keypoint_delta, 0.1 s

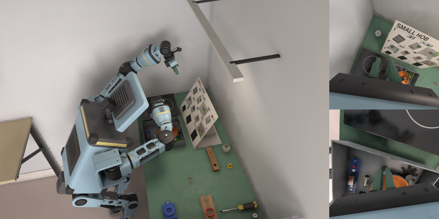R -141 1393 1336, -1 100 3, 77 -1 64, 8. L -6 1101 1542, 28 96 9, 35 -1 -93, 22. Base. Camera 1454, -5 68 73, 100 8 0

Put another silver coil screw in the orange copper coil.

R500506500503500503496500497 L500500500
